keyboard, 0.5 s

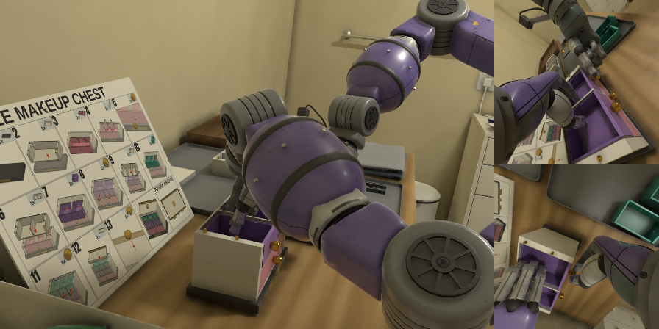R 104 340 729, -51 35 -79, 14 94 32, 2, tips 15 35 124, 16 59 125, 7 45 63, -11 43 56. L 18 334 708, -25 97 8, -29 0 -96, 30, tips 15 -24 124, 21 -69 125, 4 -69 125, -13 -70 122. Base. Camera 426, 3 32 95, 100 -9 0

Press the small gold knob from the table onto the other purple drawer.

R> a2 x2
